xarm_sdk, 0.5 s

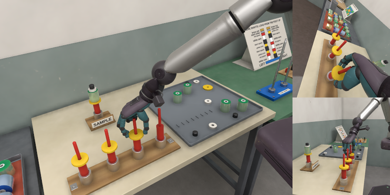R 265 548 128, -4 -2 -100, 18 98 -2, 48, tips 15 13 125, 24 76 126, 6 76 125, -10 42 60, -22 41 54. Base. Camera -308 597 628, 83 -14 -53, -21 -97 -7
arm.set_servo_cartesian([265.2, 548.5, 127.6, -178.7, -1.9, 169.7])
arm.set_gripper_position(426)
arm.move_thumb(15.1, 12.8, 124.7)
arm.move_index(24.0, 75.9, 125.7)
arm.move_middle(6.2, 76.0, 125.1)
arm.move_ring(-9.6, 41.6, 60.0)
arm.move_little(-21.5, 40.6, 54.2)
base.move(0.0, 0.0, 0.0)

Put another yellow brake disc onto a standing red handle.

arm.set_servo_cartesian([265.7, 548.3, 123.7, -178.7, -2.0, 169.2])
arm.set_gripper_position(412)
arm.move_index(23.9, 75.9, 125.7)
arm.move_ring(-9.6, 41.7, 60.0)
arm.move_little(-21.3, 40.6, 54.0)
